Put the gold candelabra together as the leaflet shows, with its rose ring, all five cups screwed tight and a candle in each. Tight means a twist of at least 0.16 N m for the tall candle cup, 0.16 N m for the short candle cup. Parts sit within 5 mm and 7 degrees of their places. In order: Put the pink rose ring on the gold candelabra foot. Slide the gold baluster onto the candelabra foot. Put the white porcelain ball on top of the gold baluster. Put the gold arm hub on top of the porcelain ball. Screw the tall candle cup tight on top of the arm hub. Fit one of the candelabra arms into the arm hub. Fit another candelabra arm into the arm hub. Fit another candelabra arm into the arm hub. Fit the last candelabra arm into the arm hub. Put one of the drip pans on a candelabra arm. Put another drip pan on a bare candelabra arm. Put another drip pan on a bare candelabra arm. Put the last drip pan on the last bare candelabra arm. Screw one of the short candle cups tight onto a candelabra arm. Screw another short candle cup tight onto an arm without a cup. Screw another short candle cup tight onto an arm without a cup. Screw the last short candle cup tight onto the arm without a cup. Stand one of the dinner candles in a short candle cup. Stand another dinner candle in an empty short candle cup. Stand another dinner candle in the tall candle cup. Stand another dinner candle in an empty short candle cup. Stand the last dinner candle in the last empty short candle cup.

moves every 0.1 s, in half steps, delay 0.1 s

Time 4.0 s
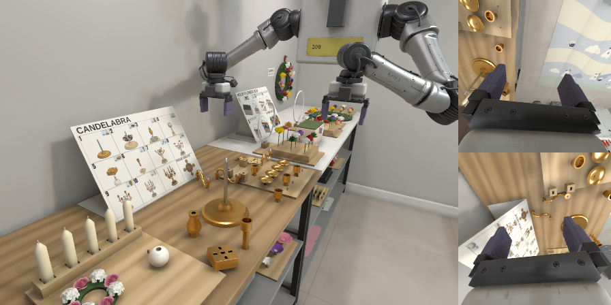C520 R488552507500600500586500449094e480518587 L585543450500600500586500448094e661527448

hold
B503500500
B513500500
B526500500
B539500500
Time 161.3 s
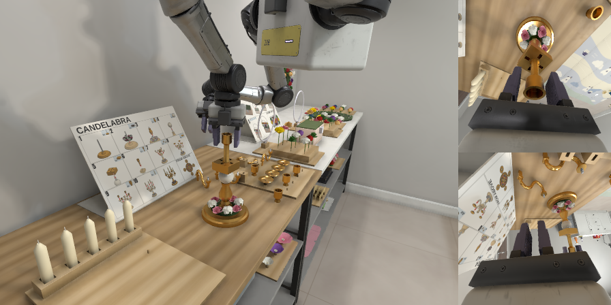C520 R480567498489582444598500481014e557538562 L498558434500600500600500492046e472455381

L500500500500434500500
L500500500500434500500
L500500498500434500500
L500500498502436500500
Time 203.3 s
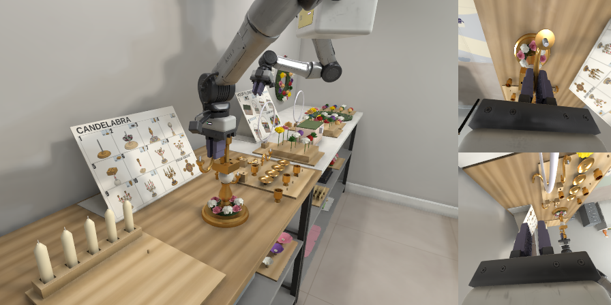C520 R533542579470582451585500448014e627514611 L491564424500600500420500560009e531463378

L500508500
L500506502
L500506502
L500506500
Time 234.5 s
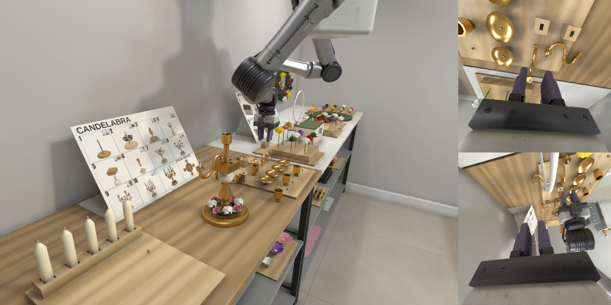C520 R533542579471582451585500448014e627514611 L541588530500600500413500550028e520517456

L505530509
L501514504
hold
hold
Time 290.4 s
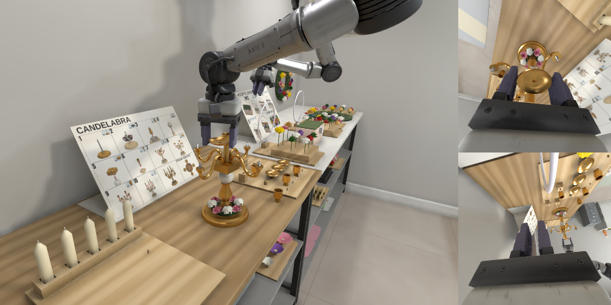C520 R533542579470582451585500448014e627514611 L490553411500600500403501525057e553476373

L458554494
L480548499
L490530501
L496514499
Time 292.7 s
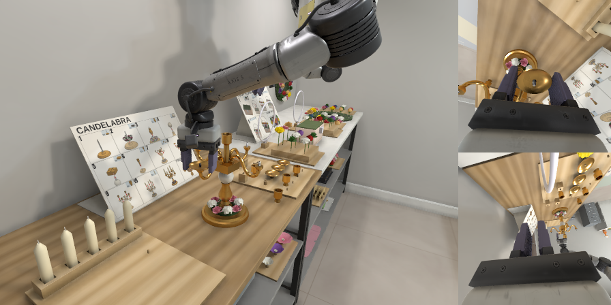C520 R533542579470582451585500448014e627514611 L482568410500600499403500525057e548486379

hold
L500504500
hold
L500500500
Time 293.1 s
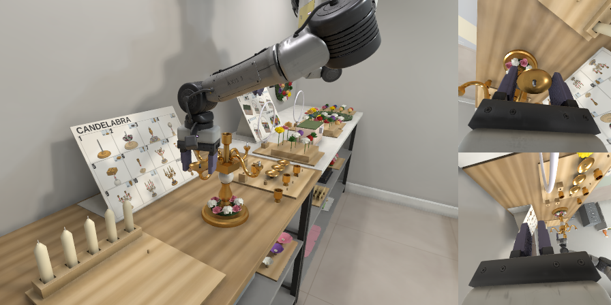C520 R533542579470582451585500448014e627514611 L481568410500600499403500525057e548486379

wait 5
L500502500500500500515
L500502500500500500509
hold
L500500500
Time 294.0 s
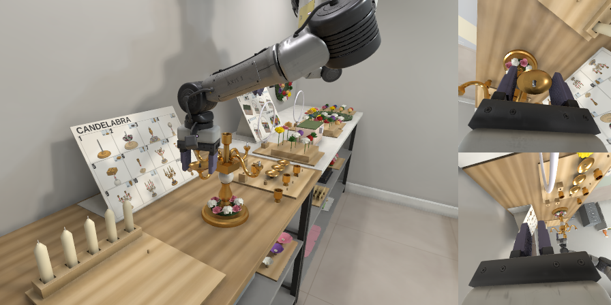C520 R533542579470582451585500448014e627514611 L481568410500600499403500525067e548486379

hold
hold
L500490500
L500478502
L500458500
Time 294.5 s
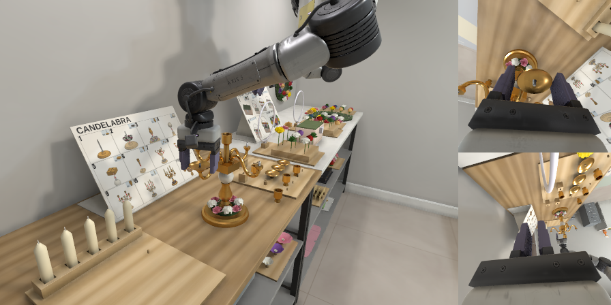C520 R533542579470582451585500448014e627514611 L482566410500600499403500525066e548485378

L506442503502500500500
L523432505
L545436509
L569454514
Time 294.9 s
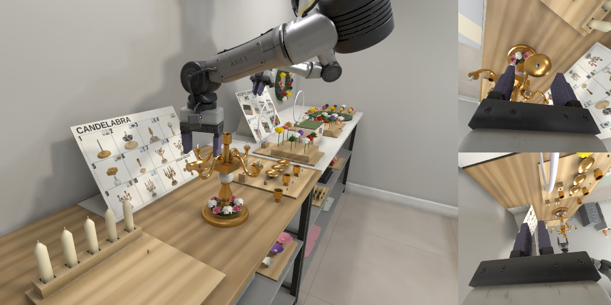C520 R533542579470582451585500448014e627514611 L486553411500600500403500524066e552477373

L585474516
L590486519
L590488519
L587488525
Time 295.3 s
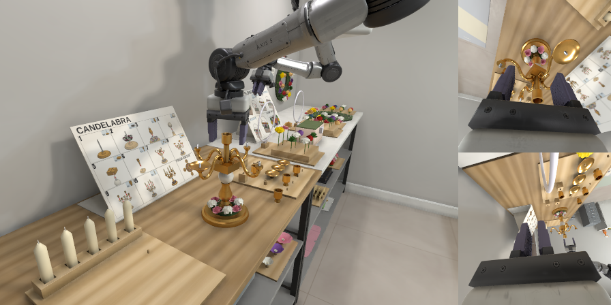C520 R533542579470582451585500448014e627514611 L504549415500600500403500525066e561468368

L584490533
L574494549
L563500566
L549506580
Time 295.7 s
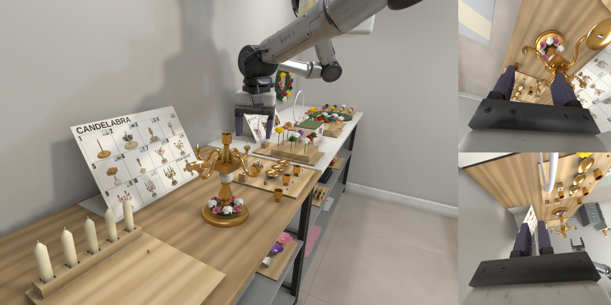C520 R533542578470582451585500448014e627514611 L519548424500600500403500524066e564465367

L538510584
L534512586
L532514586
L532514588
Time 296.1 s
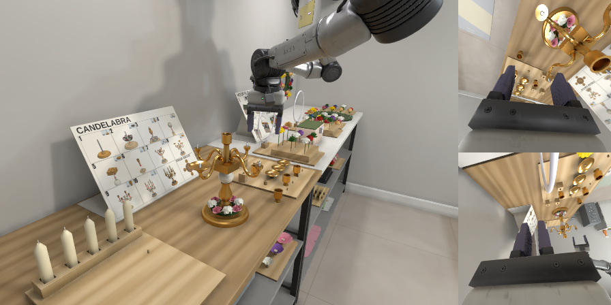C520 R533542579470582451585500448014e627514611 L526550442500600500403500524066e562480372

L532514588
L532512588
L532510586
L532510586
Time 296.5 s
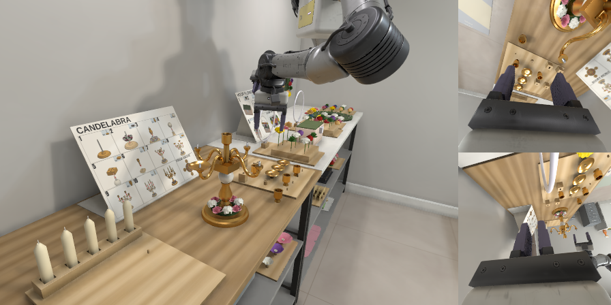C520 R533542579470582451585500448014e627514611 L533552460500600500403500525066e560497383

L532512586
L532520586
L529530581
L524550570
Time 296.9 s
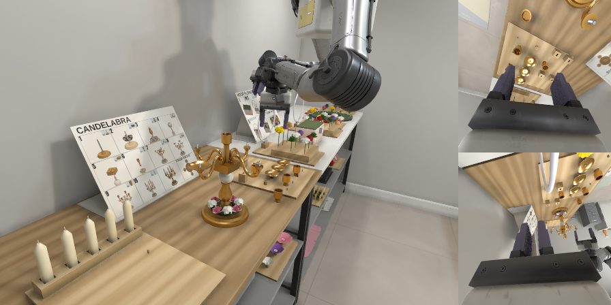C520 R533542579470582451585500448014e627514611 L539556477500600500403500524066e559513397

L520564557
L515576547
L512582540
L511584538
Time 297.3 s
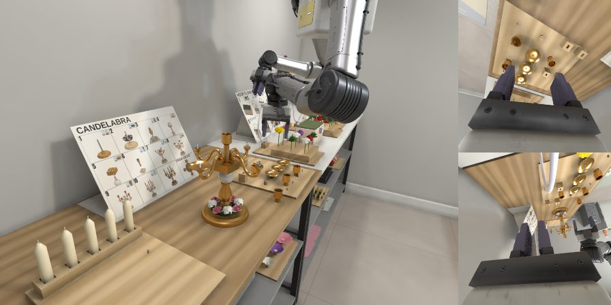C520 R533542579470582451585500448014e627514611 L542571487500600500403500524066e561521408

L511584536
L508586531
L506586525
L504580515
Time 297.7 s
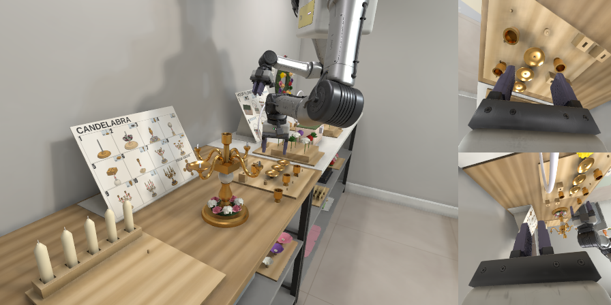C520 R533542579470582451585500448014e627514611 L544589494500600500403500525066e563526416

L501570504
L498550500
L498530500
L500514500
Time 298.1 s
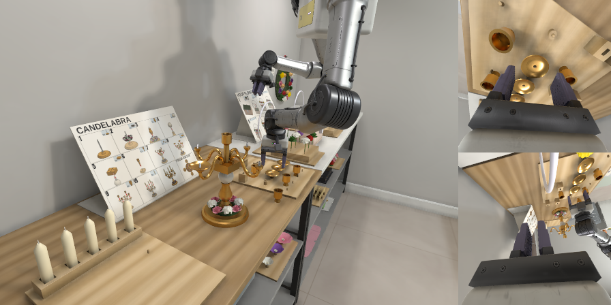C520 R533542579470582451585500448014e627514611 L544600495500600500403500525066e564527420

hold
hold
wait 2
L500516500
L500534502
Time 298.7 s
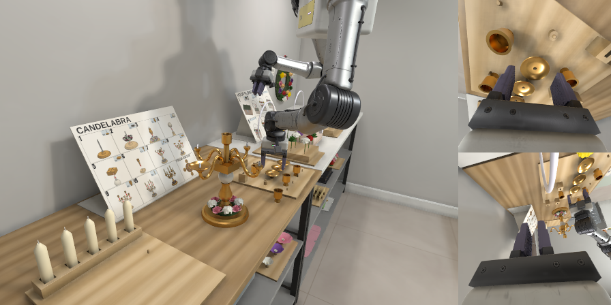C520 R533542579470582451585500448014e627514611 L544601495500600500403500525066e564528420

L500544502
L500540502
L500524500
hold
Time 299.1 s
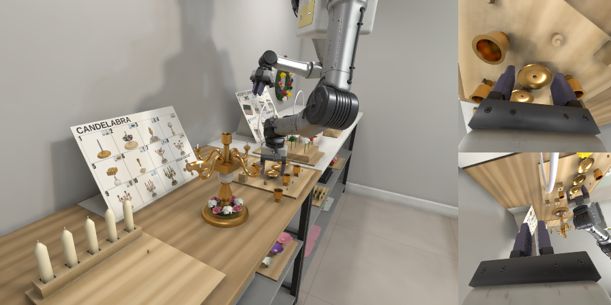C520 R533542579470582451585500448014e627514611 L544609495500600500403500525066e564529423

L500500500
hold
L500500500500500500494
hold
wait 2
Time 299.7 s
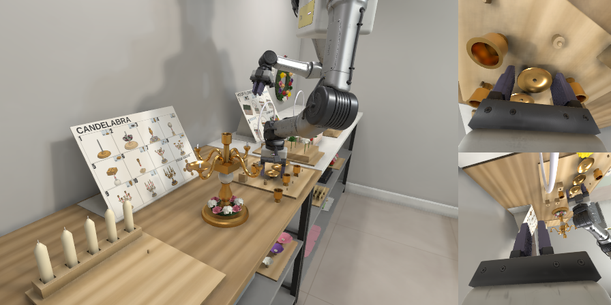C520 R533542579470582451585500448014e627514611 L544610495500600500403500525062e565529423

L500500500500500500494
hold
L500500500500500500494
hold
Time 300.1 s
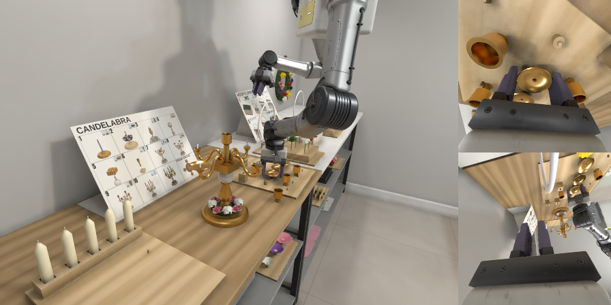C520 R533542579470582451585500448014e627514611 L544610495500600500403500525057e564529423

L500500500500500500494
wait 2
L500490500
L502478500
L500460500
L500442498
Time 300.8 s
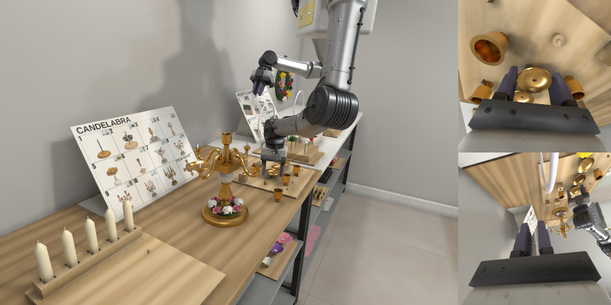C520 R533542579470582451585500448014e627514611 L544607495500600500403500525057e565528422

L496424497
L492414497
L484412496e477484474
L477414493
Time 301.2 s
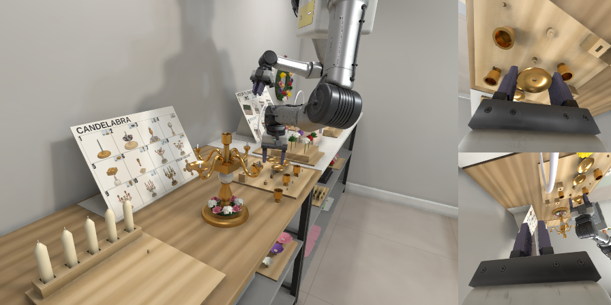C520 R533542579470582451585500448014e627514611 L543591494500600500403500525057e562526416

L471416488
L470416485
L470416483
L466418485
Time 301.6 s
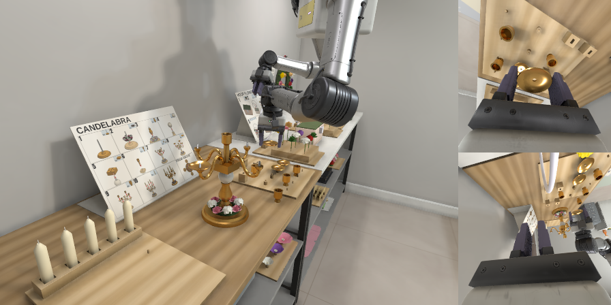C520 R533542579470582451585500448014e627514611 L538573492500600500403500525057e557522412

L460422480
L453428475
L442444469
L433460464
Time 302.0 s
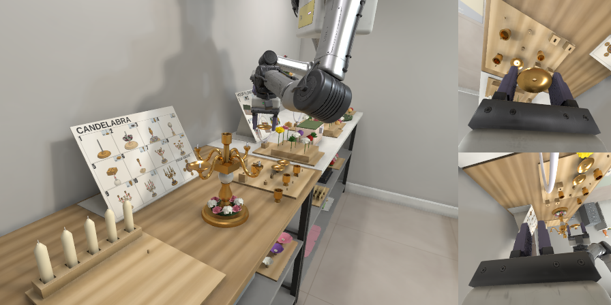C520 R533542579470582451585500448014e627514611 L530558487500600500403500525057e550518408

L425476459
L422484456
L422488456
L420486456
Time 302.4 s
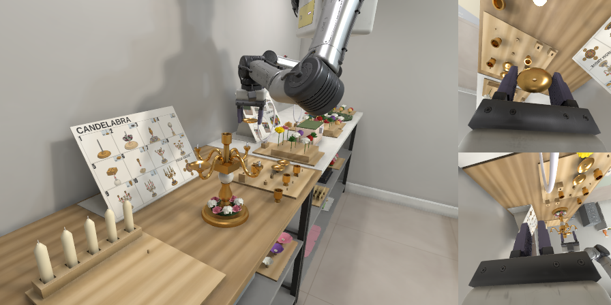C520 R533542579470582451585500448014e627514611 L514553479500600500403500525057e544511403

L422486456
L422488456
L422492452
L423498448
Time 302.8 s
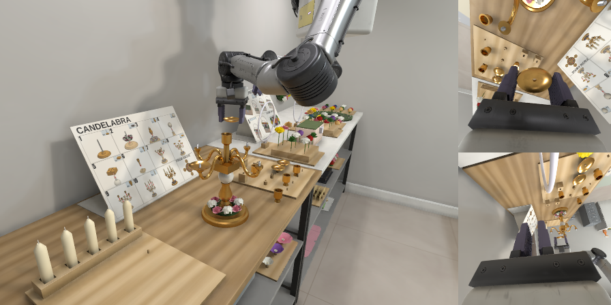C520 R533542579470582451585500448014e627514611 L498551470500600500403500525057e538505399

L428502443
L431508443
L434514440
L442524443
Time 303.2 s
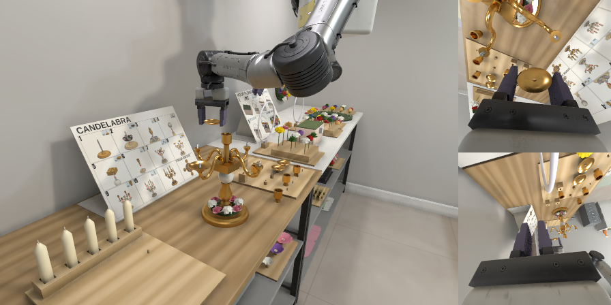C520 R533542579470582451585500448014e627514611 L483551459500600500403500525057e536500396

L458538455
L478552470
L494548485
L499532492
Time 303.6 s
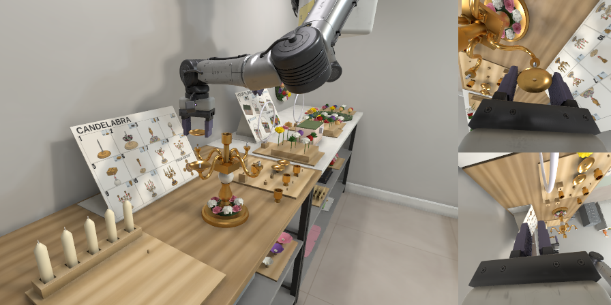C520 R533542579470582451585500448014e627514611 L476560450500600500403500525057e536501396

hold
L500504500
hold
hold
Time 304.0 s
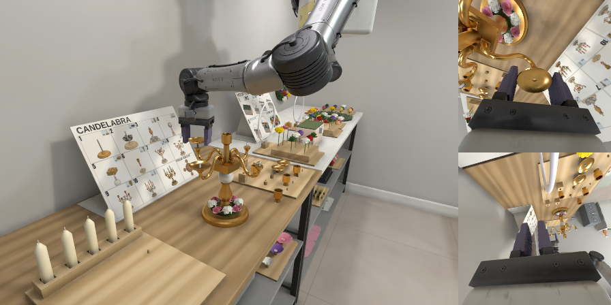C520 R533542579470582451585500448014e627514611 L476563449500600500403500525057e536501396

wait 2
L500500498
L500502498
L500504498
L500506500
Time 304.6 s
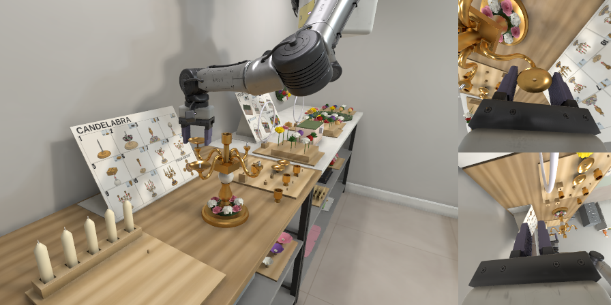C520 R533542579470582451585500448014e627514611 L476563449500600500403500525057e536501396

L500508500
L500508500
L502508500
L502510500
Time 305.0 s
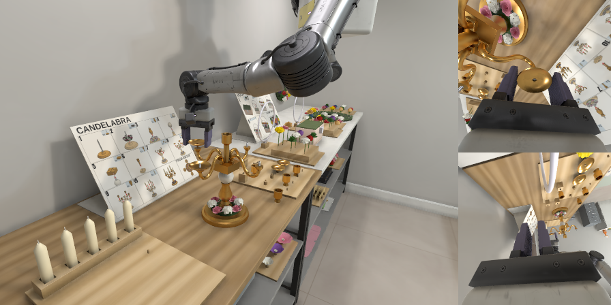C520 R533542579470582451585500448014e627514611 L476564449500600500403500525057e536502397

L500510498
L500510498
L500508500
L500510500
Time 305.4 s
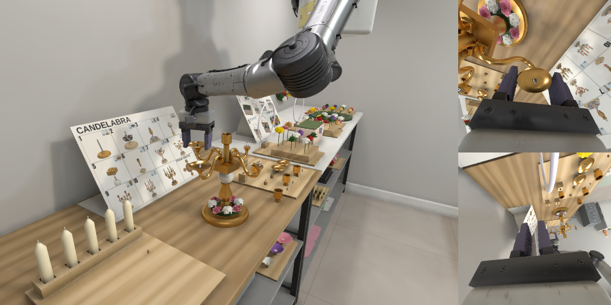C520 R533542579470582451585500448014e627514611 L476567449500600500403500525057e537502397

L500508500
L500506500
L500506500
hold
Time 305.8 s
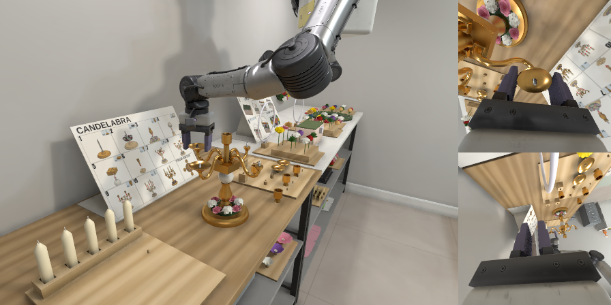C520 R533542579470582451585500448014e627514611 L476568449500600500403500525057e537503398

L500498500
hold
L500500500
hold
hold
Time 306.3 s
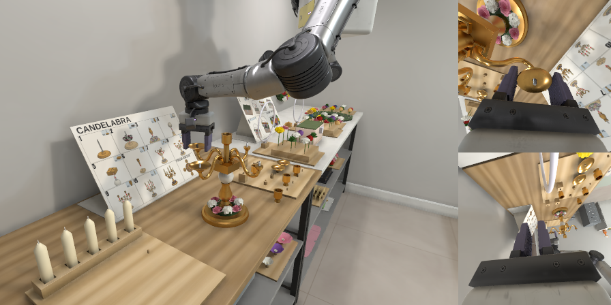C520 R533542579470582451585500448014e627514611 L476567449500600500403500525057e537503398

hold
L500500500500500500515
L500500500500500500506
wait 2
L500500500500500500494
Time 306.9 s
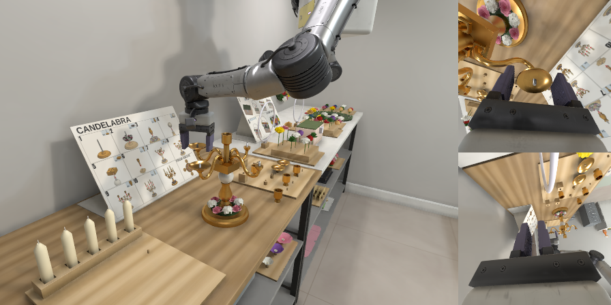C520 R533542579470582451585500448014e627514611 L476567449500600500403500525072e537503398

hold
hold
hold
hold
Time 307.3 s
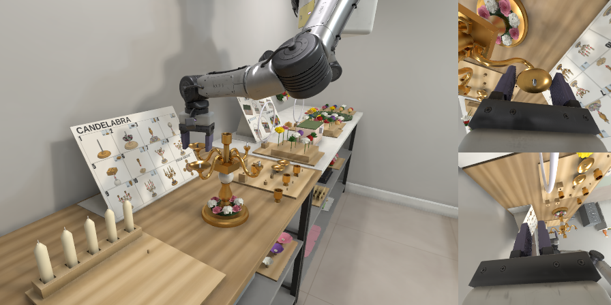C520 R533542579470582451585500448014e627514611 L476567449500600500403500525066e537503398

hold
hold
L500492500
L500480500
L500456500500500500503
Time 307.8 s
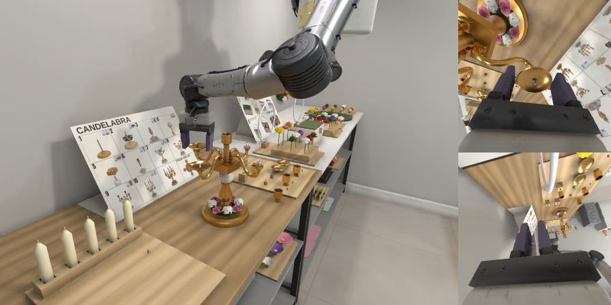C520 R533542579470582451585500448014e627514611 L476566449500600500403500525066e536502397

L506438503
L522434517
L541442536
L557462553500500500495
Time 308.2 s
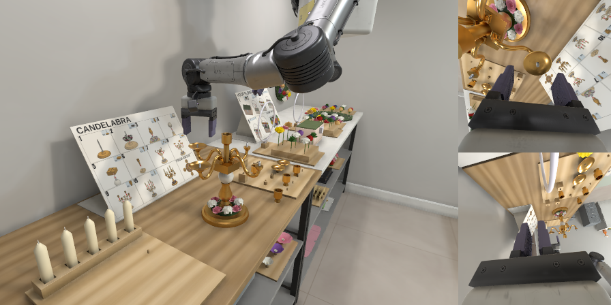C520 R533542578470582451585500448014e627514611 L480553453500600500403500525069e536499394

L566482560
L572494563
L574498561500500498505
L574504561
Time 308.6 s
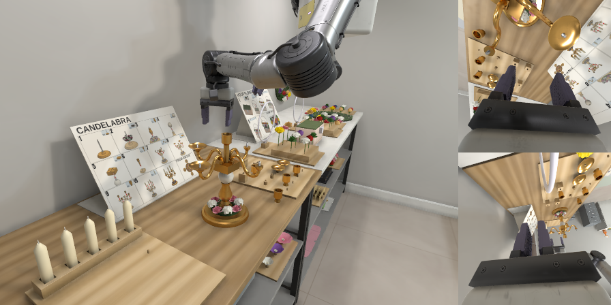C520 R533542579470582451585500448014e627514611 L494550465500600500403500525064e539503397

L576512560
L576518558
L577520554
L575522553
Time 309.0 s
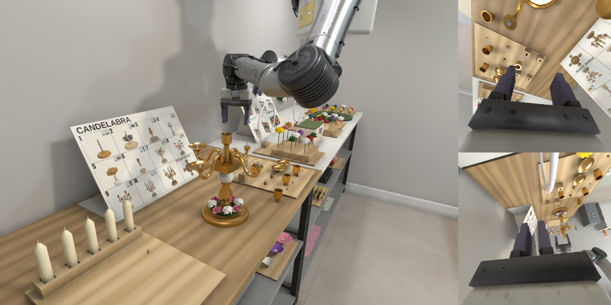C520 R533542579470582451585500448014e627514611 L510554477500600500403500525064e542510402

L575524553
L575524555
L577522556
L575522555
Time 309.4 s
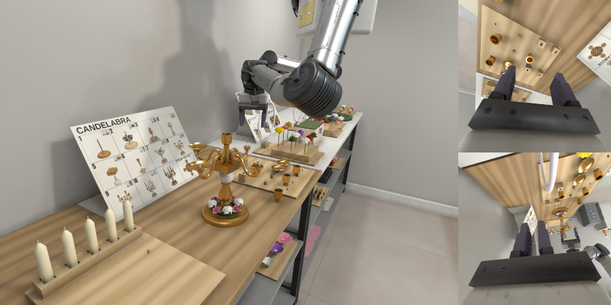C520 R533542579470582451585500448014e627514611 L525558488500600500403500525064e548518410

L575526553
L571534551
L568544548
L558558543
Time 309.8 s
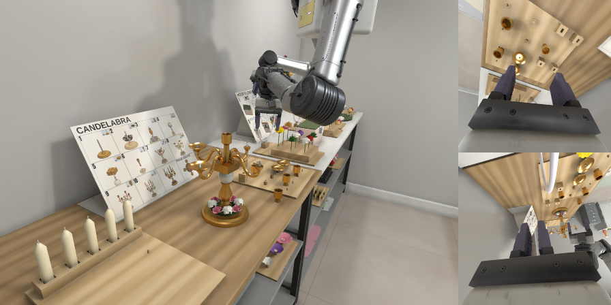C520 R533542579470582451585500448014e627514611 L540565499500600500403500525064e555525419

L551570538
L544578533
L540580530
L533582525
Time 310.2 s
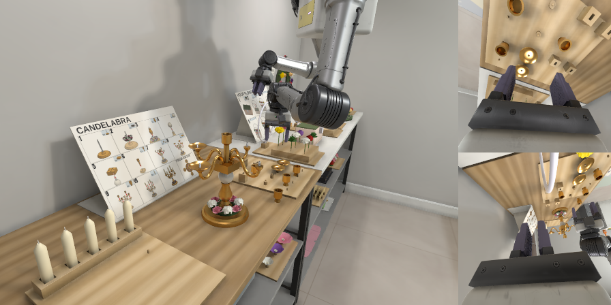C520 R533542579470582451585500448014e627514611 L549581506500600500403500525064e561529425

L525584520
L515580510
L508570503
L500550500
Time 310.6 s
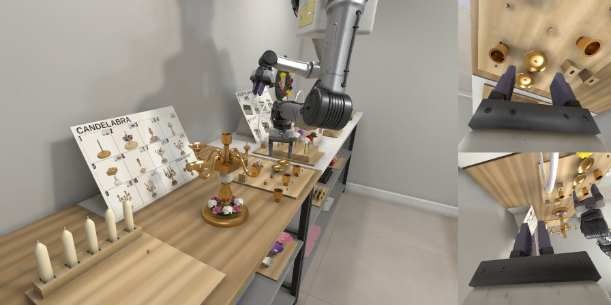C520 R533542579470582451585500448014e627514611 L553597509500600500403500525064e564531430

L500532500
L500514500
hold
L500500500
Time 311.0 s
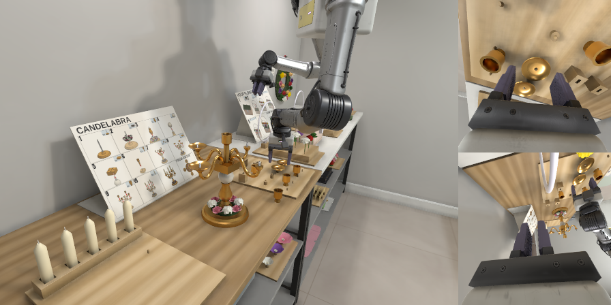C520 R533542579470582451585500448014e627514611 L553601509500600500403500525064e565531431

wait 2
L500504500500500500504
L498510502
L498520502
L495526503
